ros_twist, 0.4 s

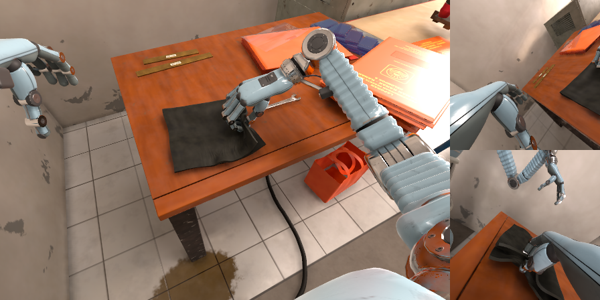R 534 -267 39, 0 0 -100, 23 97 0, 3, tips 17 85 123, 24 105 126, 7 105 126, -11 104 123, -28 106 106. L 570 102 222, 0 0 -100, -95 31 0, 108, tips 16 -23 126, 25 -155 127, 7 -155 127, -11 -156 122, -28 -156 103. Camera 168 -33 476, 56 -26 -79, -43 -90 0

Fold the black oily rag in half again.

right_twist: {linear: {x: 0.021, y: 0.128, z: 0.111}, angular: {x: -0.24, y: 0.06, z: -0.07}}
right_gripper: {position: 0.001}
right_thumb: {thumb_x: -0.001, thumb_y: 0.005, thumb_z: -0.001}
right_index: {index_x: 0.000, index_y: -0.004, index_z: -0.001}
right_middle: {middle_x: 0.000, middle_y: -0.004, middle_z: 0.001}
right_ring: {ring_x: 0.000, ring_y: -0.006, ring_z: 0.000}
right_little: {little_x: 0.001, little_y: -0.008, little_z: 0.000}
left_twist: {linear: {x: 0.001, y: 0.003, z: 0.000}, angular: {x: 0.00, y: 0.00, z: 0.00}}
left_gripper: {position: 0.108}
left_thumb: {thumb_x: 0.000, thumb_y: 0.000, thumb_z: 0.000}
left_index: {index_x: 0.000, index_y: 0.000, index_z: 0.000}
left_middle: {middle_x: 0.000, middle_y: 0.000, middle_z: 0.000}
left_ring: {ring_x: 0.000, ring_y: 0.000, ring_z: 0.000}
left_little: {little_x: 0.000, little_y: 0.000, little_z: 0.000}
